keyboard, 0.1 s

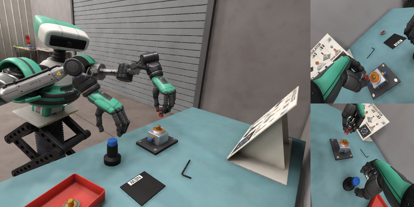R -126 277 547, 0 100 0, 100 0 -5, 50, tips 15 14 124, 21 79 126, 4 80 125, -13 80 121, -27 82 109. L 42 252 698, 0 100 0, -70 0 72, 14, tips 15 -30 124, 21 -59 126, 3 -60 126, -12 -53 122, -28 -55 109. Camera 399, 2 31 95, 100 -7 0

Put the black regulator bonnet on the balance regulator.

L> a2 f4 s4 x14
